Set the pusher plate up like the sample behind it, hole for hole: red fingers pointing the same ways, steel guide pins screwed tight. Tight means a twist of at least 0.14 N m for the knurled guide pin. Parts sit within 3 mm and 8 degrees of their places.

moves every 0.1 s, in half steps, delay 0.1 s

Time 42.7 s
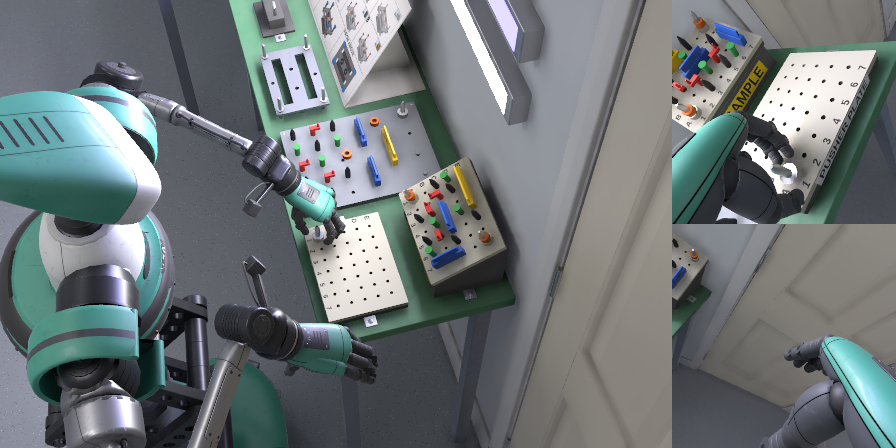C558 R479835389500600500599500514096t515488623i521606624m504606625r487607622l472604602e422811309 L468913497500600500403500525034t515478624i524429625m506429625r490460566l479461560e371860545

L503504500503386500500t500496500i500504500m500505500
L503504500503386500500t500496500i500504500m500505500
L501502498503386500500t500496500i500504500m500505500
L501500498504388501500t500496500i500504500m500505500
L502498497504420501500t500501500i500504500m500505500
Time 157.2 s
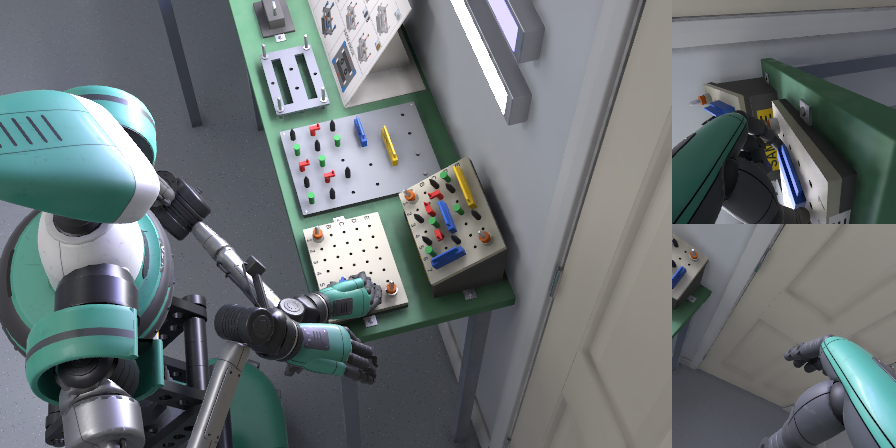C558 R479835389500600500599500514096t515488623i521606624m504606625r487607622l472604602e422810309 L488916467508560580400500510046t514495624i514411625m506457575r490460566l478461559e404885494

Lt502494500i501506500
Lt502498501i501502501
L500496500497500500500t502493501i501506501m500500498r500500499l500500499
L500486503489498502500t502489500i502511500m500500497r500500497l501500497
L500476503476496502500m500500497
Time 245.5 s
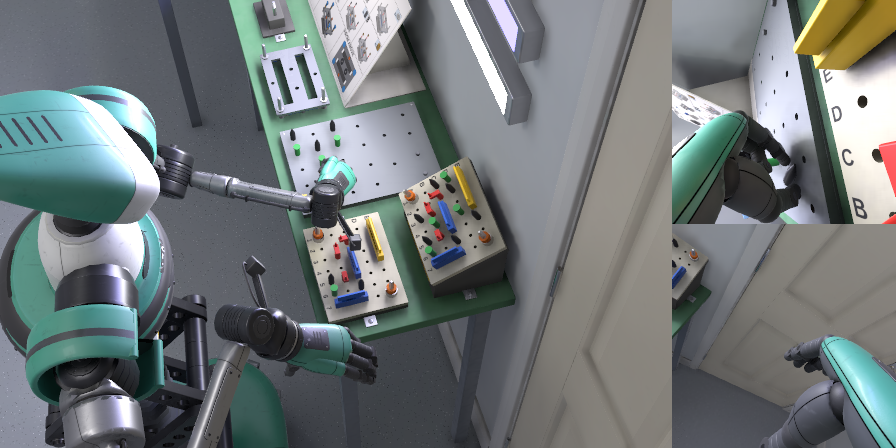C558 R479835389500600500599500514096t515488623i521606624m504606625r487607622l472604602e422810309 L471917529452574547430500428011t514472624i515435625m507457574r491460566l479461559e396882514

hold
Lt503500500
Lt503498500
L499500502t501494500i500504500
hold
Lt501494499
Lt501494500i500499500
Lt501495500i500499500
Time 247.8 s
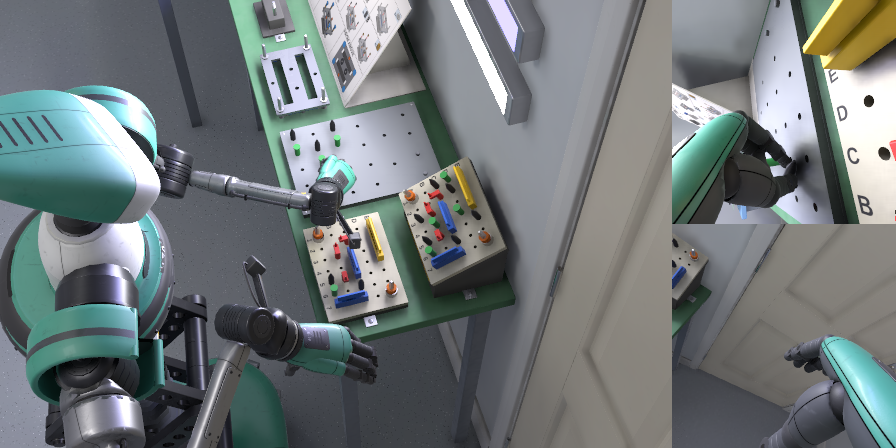C558 R479835389500600500599500514096t515488623i521606624m504606625r487607622l472604602e422810309 L471915529454576546430500429000t514461625i515438626m507457569r490459561l478460555e396882515

L503472482474508475500
L503476480467508470500
L503482480466510469500
L503488480466510469500
L505490481466510469500
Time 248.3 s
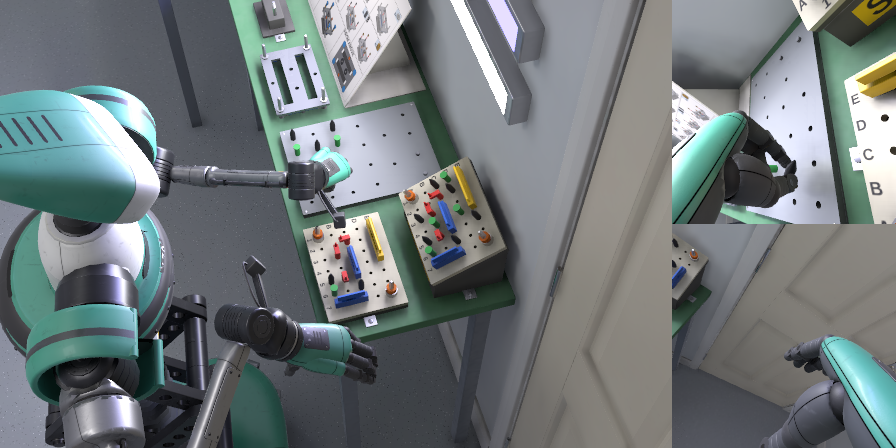C558 R479835389500600500599500514096t515488623i521606624m504606625r487607622l472604602e422810309 L473910524476593528425500434000t514461625i516438626m507457569r490459561l478460555e387882516

L506492479463510469500
L506494479462510471500
L503496480462510471500
L505498481463510472500
L505498481462510474500
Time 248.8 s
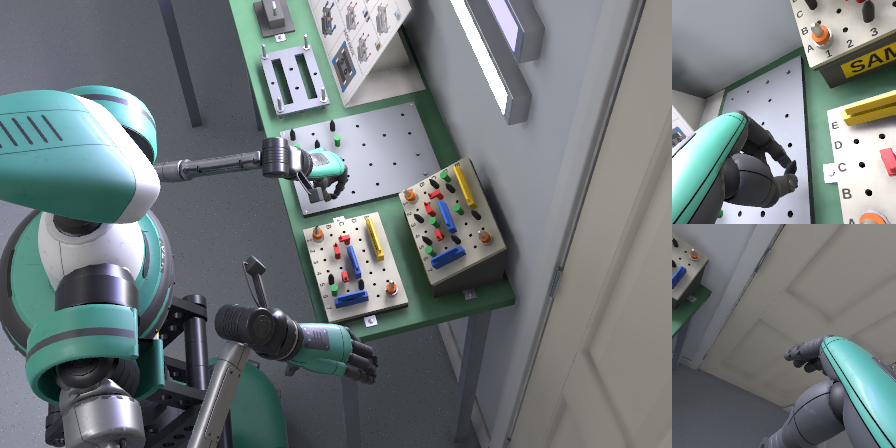C558 R479835389500600500599500514096t515488623i521606624m504606625r487607622l472604602e422810309 L476909517503600497419501441000t514461625i516438626m507457569r490459561l478460555e373883514

L506500479461510472500e455492496
L506500479461510472500
L507502480459510474500
L507502480458510476500
L507504480458510476500
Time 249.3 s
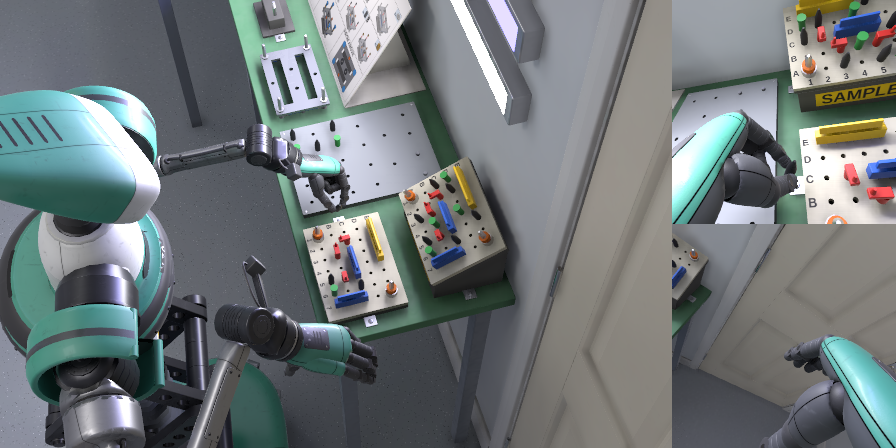C558 R479835389500600500599500514096t515488623i521606624m504606625r487607622l472604602e422810309 L478908511523590462414501449000t514461625i516438626m507457569r490459561l478460555e362881513

L509504479460510477500
L507506478463510479500
L507510478471506485500
L509512479480504490500
L507508485
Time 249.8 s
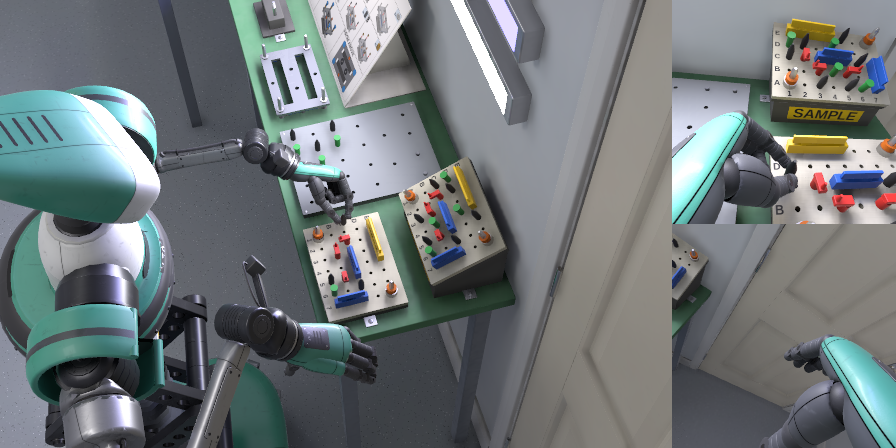C558 R479835389500600500599500514096t515488623i521606624m504606625r487607622l472604602e422810309 L480909504533569436411501455000t514461625i516438626m507457569r490459561l478460555e358879514

hold
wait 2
L498502499
L495504496501500498500
L496508495
L498510496
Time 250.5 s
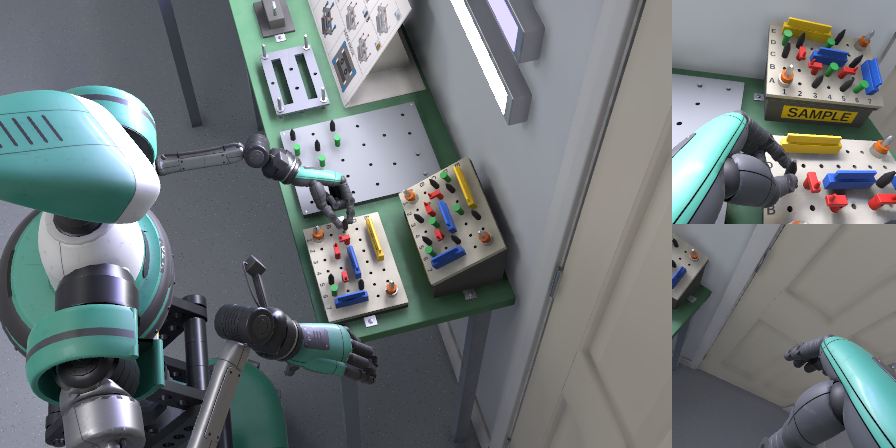C558 R479835389500600500599500514096t515488623i521606624m504606625r487607622l472604602e422810309 L481910502534567434410502456000t514461625i516438626m507457569r490459561l478460555e358879513

L498510499
hold
L500498500
hold
hold
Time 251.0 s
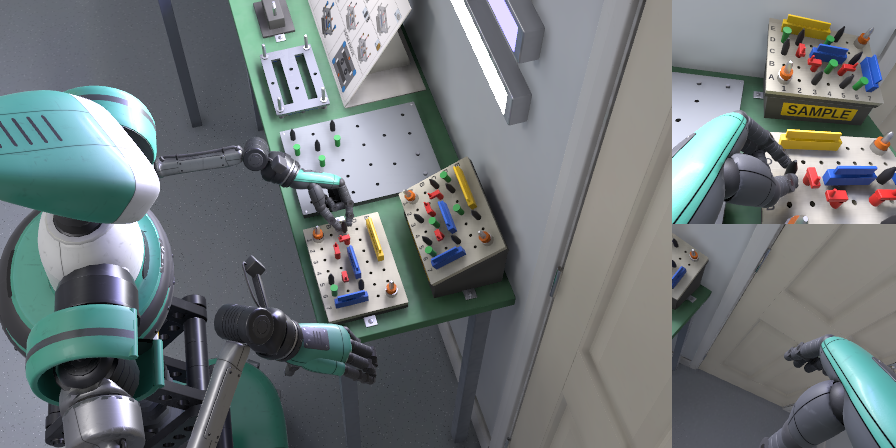C558 R479835389500600500599500514096t515488623i521606624m504606625r487607622l472604602e422810309 L480912502534567434410502456000t515461625i516438626m507457569r490459561l478460555e358879513

L500500500
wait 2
L500496500
L500494500
L497496500498500499500
L496498502
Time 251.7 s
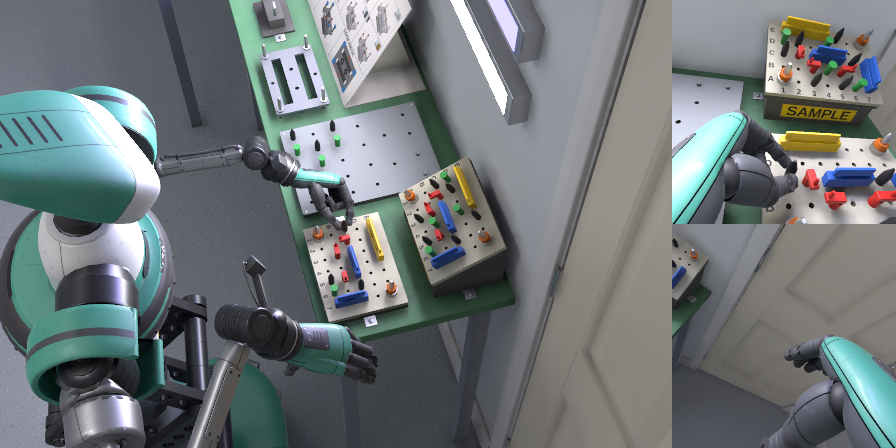C558 R479835389500600500599500514096t515488623i521606624m504606625r487607622l472604602e422810309 L481911502534567434410502456000t515461625i516438626m507457569r490459561l478460555e358879513

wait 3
L500500500
L500502500
L500504500
L500504500
hold
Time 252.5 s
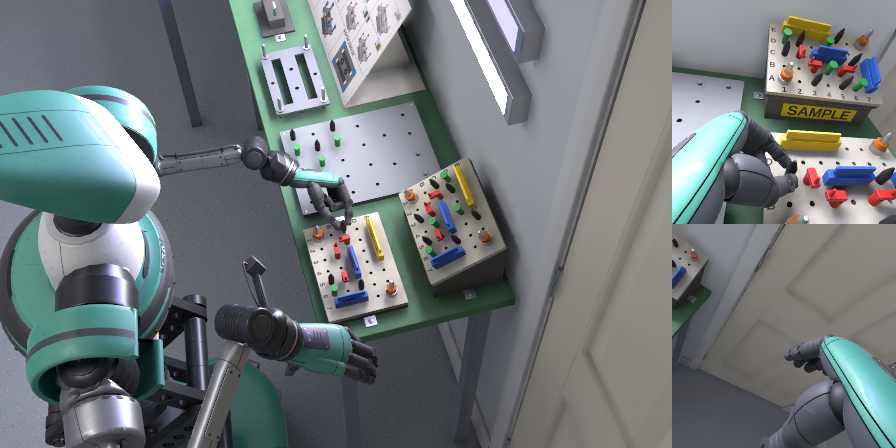C558 R479835389500600500599500514096t515488623i521606624m504606625r487607622l472604602e422810309 L480911502534567434410502456000t515461625i516438626m507457569r490459561l478460555e358879513

L500502500
L500504500
L500504500
L500504500
L500506500
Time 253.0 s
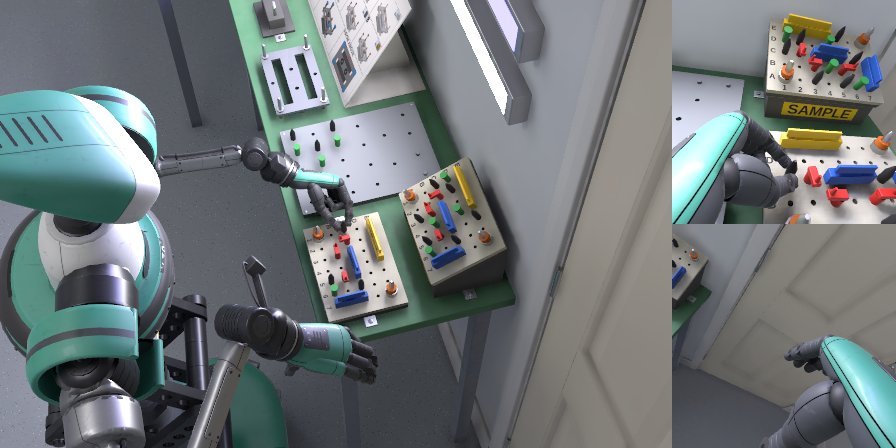C558 R479835389500600500599500514096t515488623i521606624m504606625r487607622l472604602e422810309 L480912502534567434410502456000t515461625i516438626m507457569r490459561l478460555e358879513

L500506500
L500508500
L500506500
L500504500
L500502500
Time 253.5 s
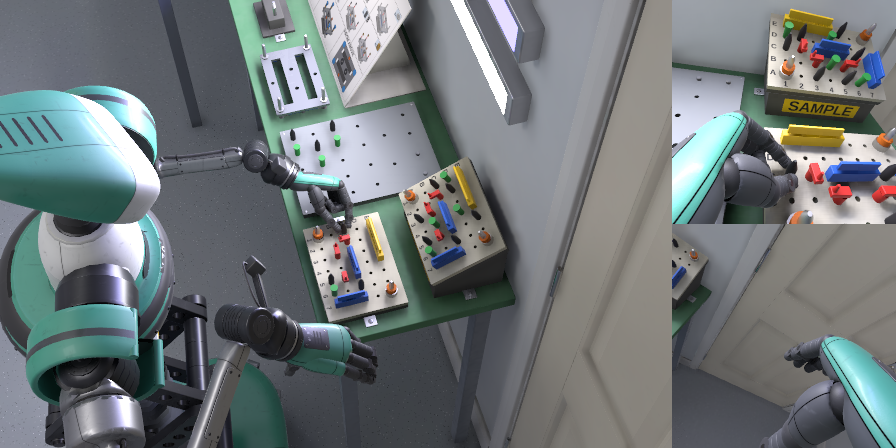C558 R479835389500600500599500514096t515488623i521606624m504606625r487607622l472604602e422810309 L480914502534567434410502456000t515461625i516438626m507457569r490459561l478460555e358879513

hold
L500500500
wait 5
L500500500501502498500t499497499i500503499
Lt500499500i500501500
Lt500501500i500499500
Lt500502500i500498500
L502498501t500503500i500498500
L506494502t500503500i500497500
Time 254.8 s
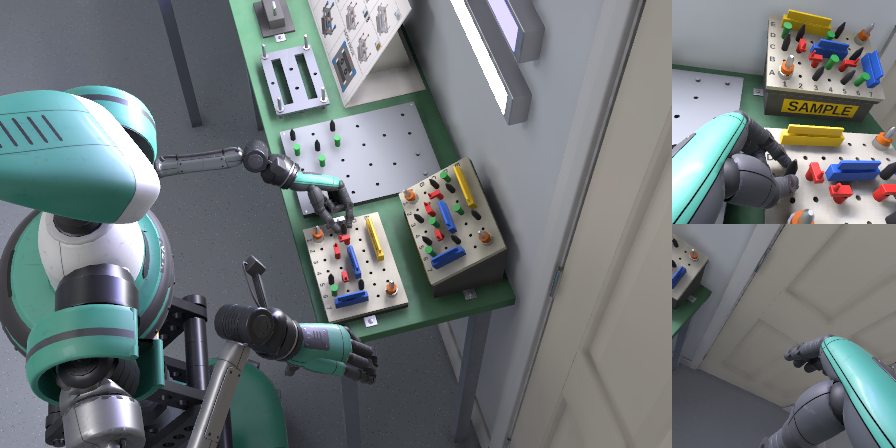C558 R479835389500600500599500514096t515488623i521606624m504606625r487607622l472604602e422810309 L480914502534567434410503457000t515462625i516437626m507457569r490459561l478460555e358879513

L506482502t500508500i500495500m500500502r500500501l500500501
L502468504t500505500i499499500r500500502l500500502
L495462516504504501500t500505500i499500500
L491466536509510504500i500502500m499500502r500500502l500500502
L488476559521524509500i500503500r500500502
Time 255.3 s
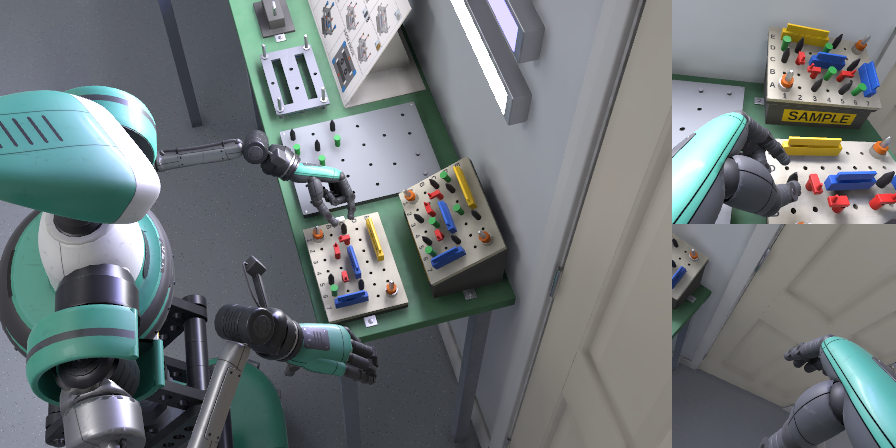C558 R479835389500600500599500514096t515488623i521606624m504606625r487607622l472604602e422810309 L480908505533568435409503458009t515469625i515434626m507457571r490459563l478460557e358879515

L486484577534538511500m500500502
L485490589544548511500m500500502r500500502l500500501
L484494591547550508500m500500502
L480496588548550504500r500501501l501501501
L479496587548550499500l501501501
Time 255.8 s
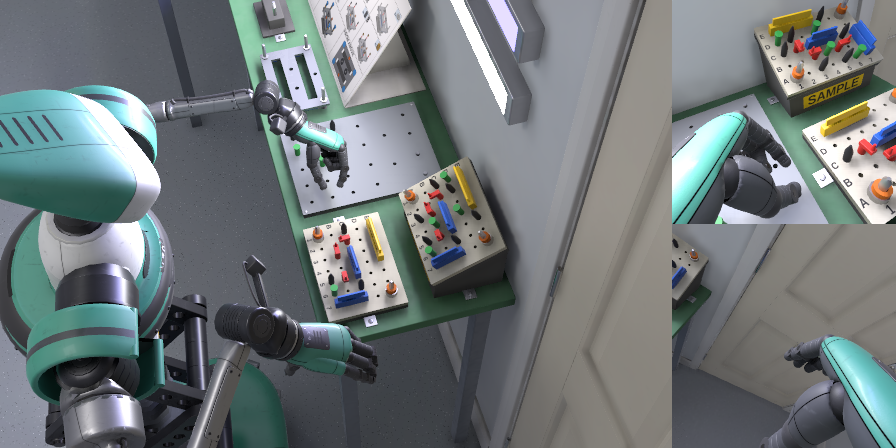C558 R479835389500600500599500514096t515488623i521606624m504606625r487607622l472604602e422810309 L475905526506589454400504494008t514470625i515436626m506457574r490459566l478460559e364867536

L477494586549552495500
L477496586548550489500
L477500583541544489500
L477502576534536488500
L482506557520522493500
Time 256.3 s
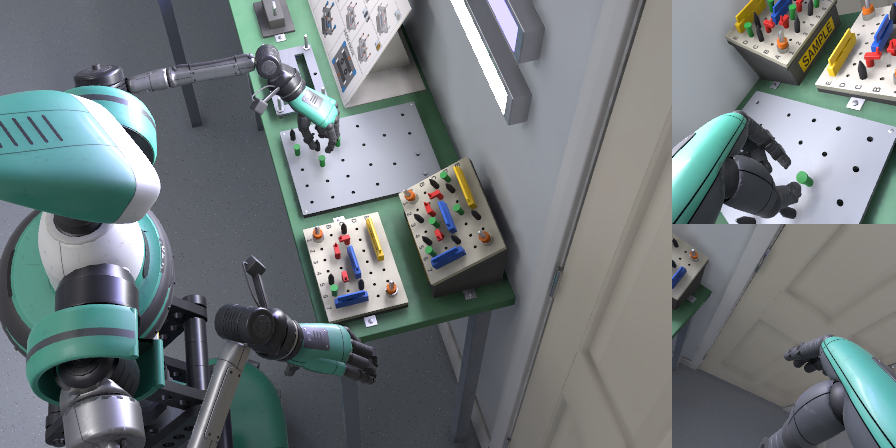C558 R479835389500600500599500514096t515488623i521606624m504606625r487607622l472604602e422810309 L470905549501600492407504536008t514470625i515436626m506457574r491460566l479461559e366857545

L488510539510510497500
L496508522
L500502507
hold
hold
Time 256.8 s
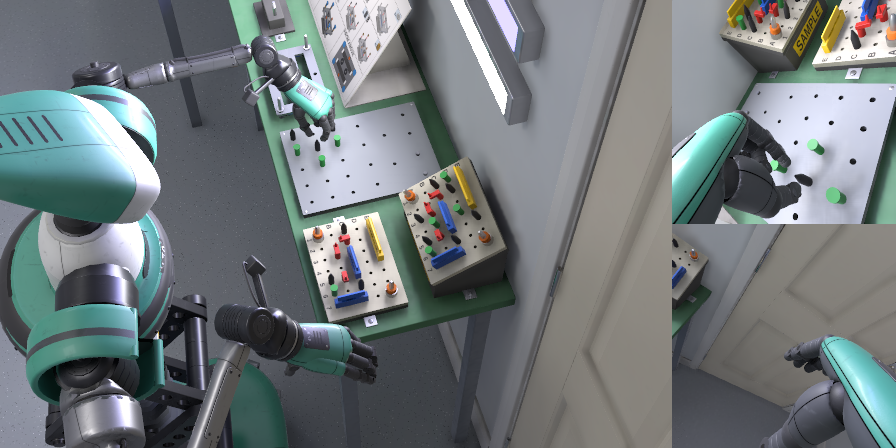C558 R479835389500600500599500514096t515488623i521606624m504606625r487607622l472604602e422810309 L468907556503600498410504543008t514470625i515436626m506457574r491460566l479461559e366856546

L500512500501500498500
L501524498
L500532497
L500532500t501495500i501504500
L500528500t501493500i501507500
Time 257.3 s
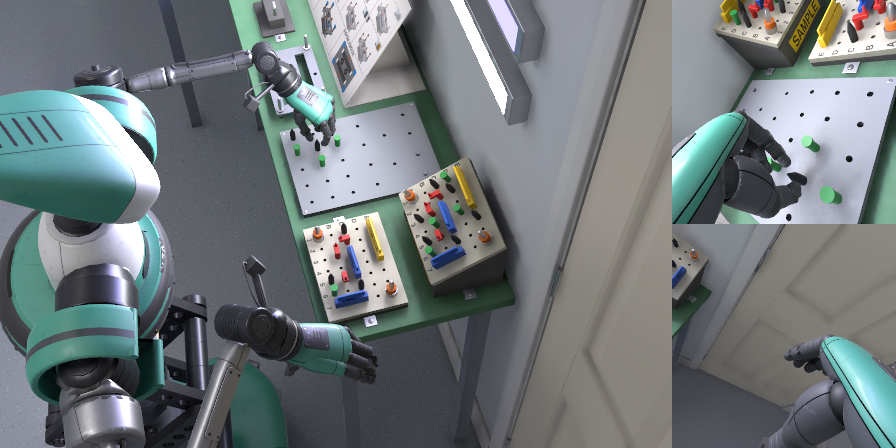C558 R479835389500600500599500514096t515488623i521606624m504606625r487607622l472604602e422810309 L468911556504600499410504543008t515470625i515436626m506457574r491460566l479461559e366857545

L500520500
Lt500493499i501507499
Lt500496498i500505498
Lt500492497i501508497m500500498r499500498l500500498
Lm500500497r500500497
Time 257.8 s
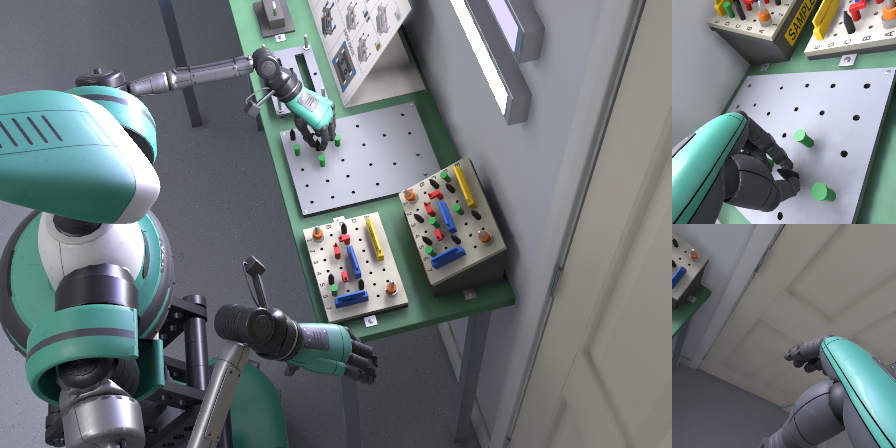C558 R479835389500600500599500514096t515488623i521606624m504606625r487607622l472604602e422810309 L468915556504600499410504543000t515465625i516442626m506457574r491460566l479461559e366859544

L500498500i501506498m500500497l500500497
L500486500t501494499i501505499m500500497r500500497
L500468500m500500497l500499498
L501438498r500499498l500499498
L503416490
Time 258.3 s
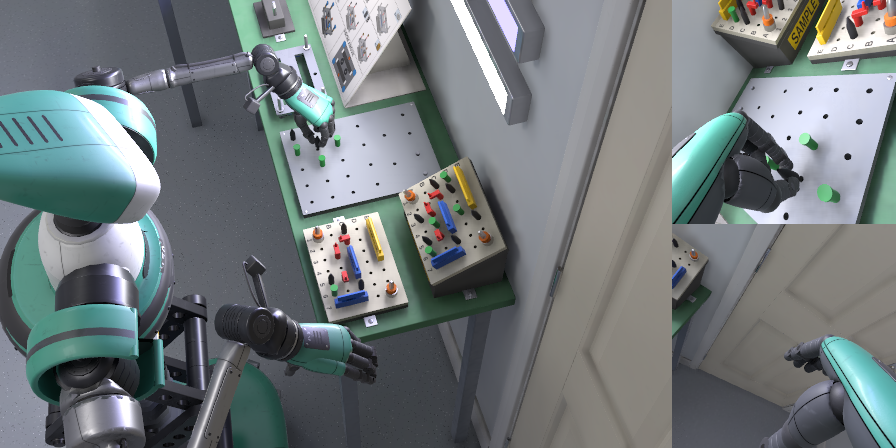C558 R479835389500600500599500514096t515488623i521606624m504606625r487607622l472604602e422810309 L468911556504600499410504543000t515464625i516442626m506457569r490460562l479460556e366858545

L514410463501500496500
L528422431500500493500
L540442402502500491500
L549460386503502490500
L553478377502502491500
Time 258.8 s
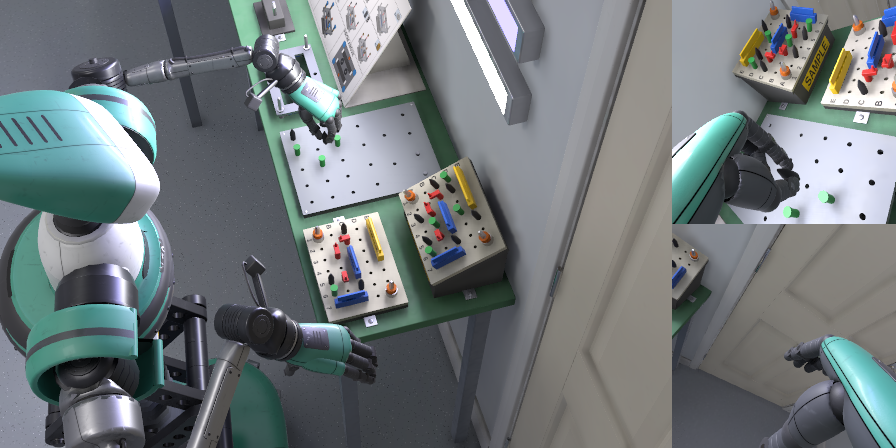C558 R479835389500600500599500514096t515488623i521606624m504606625r487607622l472604602e422810309 L474892541509600501410508543000t515464625i516442626m506457569r490459561l478460555e366854547

L555488376500500493500
L554494373
L554500373e578542477
L556508374499500502500t502493498i501507498m500499499r499499499e590556458
L556518374498500506500m500499498l500500499e595560442
